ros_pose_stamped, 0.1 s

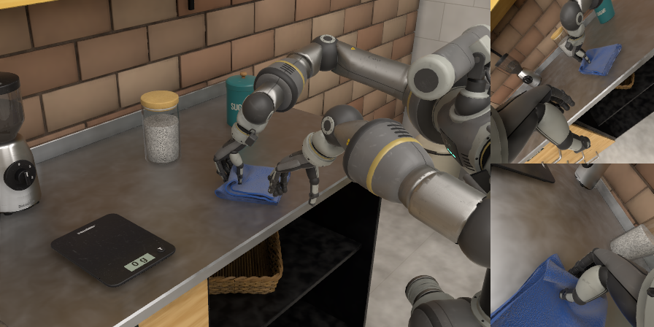R 737 -163 419, -19 6 -98, 94 -28 -20, 12, tips 13 21 106, 18 47 106, 3 45 106, -11 39 103, -23 40 92. L 621 120 536, 0 0 -100, -71 70 0, 57, tips 13 -4 104, 18 -74 105, 4 -74 105, -10 -75 102, -23 -76 91. Camera 794 1092 1093, -6 -89 -45, -100 7 1
right_pose: {position: {x: 0.7367, y: -0.1628, z: 0.4195}, orientation: {x: -0.799, y: -0.593, z: 0.059, w: 0.079}}
right_gripper: {position: 0.0119}
right_thumb: {thumb_x: 0.0125, thumb_y: 0.0211, thumb_z: 0.1057}
right_index: {index_x: 0.0180, index_y: 0.0466, index_z: 0.1064}
right_middle: {middle_x: 0.0028, middle_y: 0.0446, middle_z: 0.1060}
right_ring: {ring_x: -0.0109, ring_y: 0.0393, ring_z: 0.1028}
right_little: {little_x: -0.0234, little_y: 0.0401, little_z: 0.0919}
left_pose: {position: {x: 0.6214, y: 0.1198, z: 0.5360}, orientation: {x: 0.384, y: -0.923, z: -0.002, w: 0.001}}
left_gripper: {position: 0.0574}
left_thumb: {thumb_x: 0.0127, thumb_y: -0.0042, thumb_z: 0.1043}
left_index: {index_x: 0.0177, index_y: -0.0741, index_z: 0.1053}
left_middle: {middle_x: 0.0036, middle_y: -0.0744, middle_z: 0.1051}
left_ring: {ring_x: -0.0104, ring_y: -0.0746, ring_z: 0.1023}
left_little: {little_x: -0.0234, little_y: -0.0763, little_z: 0.0913}

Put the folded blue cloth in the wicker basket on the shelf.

right_pose: {position: {x: 0.7326, y: -0.1619, z: 0.4446}, orientation: {x: -0.799, y: -0.593, z: 0.058, w: 0.078}}
right_gripper: {position: 0.0000}
right_thumb: {thumb_x: 0.0125, thumb_y: 0.0266, thumb_z: 0.1048}
right_index: {index_x: 0.0179, index_y: 0.0391, index_z: 0.1042}
right_middle: {middle_x: 0.0030, middle_y: 0.0433, middle_z: 0.1053}
right_ring: {ring_x: -0.0105, ring_y: 0.0387, ring_z: 0.1021}
right_little: {little_x: -0.0232, little_y: 0.0407, little_z: 0.0918}
left_pose: {position: {x: 0.6210, y: 0.1199, z: 0.5368}, orientation: {x: 0.384, y: -0.923, z: -0.002, w: 0.000}}
left_gripper: {position: 0.0573}
left_thumb: {thumb_x: 0.0128, thumb_y: -0.0044, thumb_z: 0.1042}
left_index: {index_x: 0.0177, index_y: -0.0741, index_z: 0.1052}
left_middle: {middle_x: 0.0036, middle_y: -0.0741, middle_z: 0.1051}
left_ring: {ring_x: -0.0103, ring_y: -0.0745, ring_z: 0.1023}
left_little: {little_x: -0.0231, little_y: -0.0758, little_z: 0.0918}
